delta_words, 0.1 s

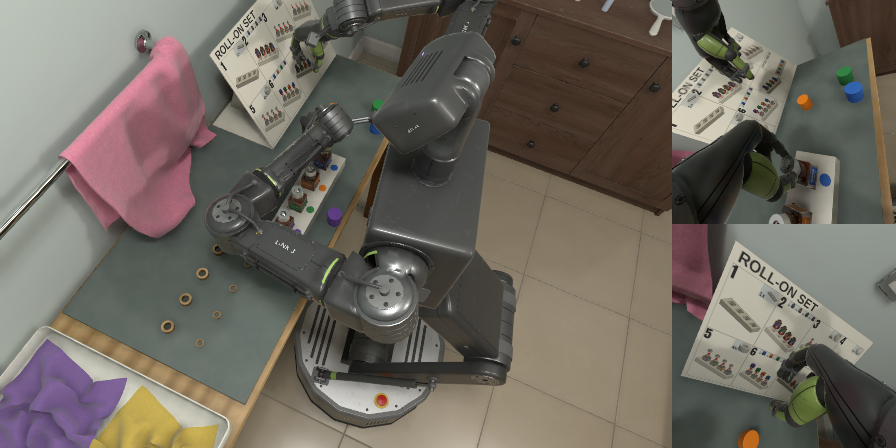R -19 854 952, 0 100 -1, -77 1 64, 33, tips 15 23 124, 23 71 125, 6 71 125, -10 41 66, -21 39 60. L 25 937 760, -2 100 0, 27 0 -96, 11, tips 16 -28 124, 16 -63 125, 6 -45 62, -10 -43 56, -22 -42 50. Base. Camera 1836, 5 87 49, 100 -6 0

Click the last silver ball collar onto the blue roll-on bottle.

R right 0 open 1t500500500i500500500m500500501r500500500l500499500 L right 1 down 1 near 2 tipaway 0 close 11t501478493i503522491r500500500l500500500 B500500500
